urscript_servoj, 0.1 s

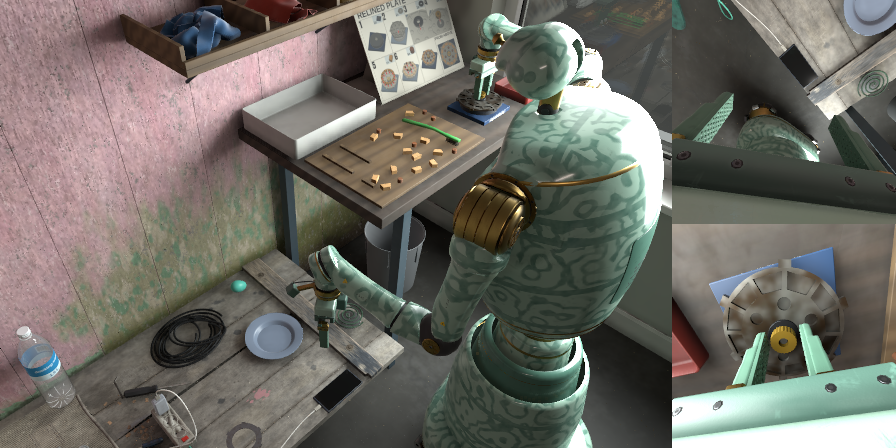R joints 67 76 -48 78 120 -118 -132, 476 -576 882, 0 0 -100, 17 98 0, 36. L joints 14 6 4 103 54 -131 73, 422 292 630, 0 0 -100, 47 -88 0, 110. Torso joints 229. Base. Camera -139 991 1746, 46 -60 -66, -80 -61 0
servoj([1.1770, 1.3285, -0.8339, 1.3627, 2.0956, -2.0528, -2.3039]) # right
rq_move(172) # right
servoj([0.2468, 0.1034, 0.0682, 1.7896, 0.9391, -2.2910, 1.2780]) # left
rq_move(0) # left
set_torso([0.229])
set_base([0.000, 0.000, 0.0000])

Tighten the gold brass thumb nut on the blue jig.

servoj([1.1526, 1.3223, -0.7995, 1.3591, 2.0923, -2.0646, -2.5871]) # right
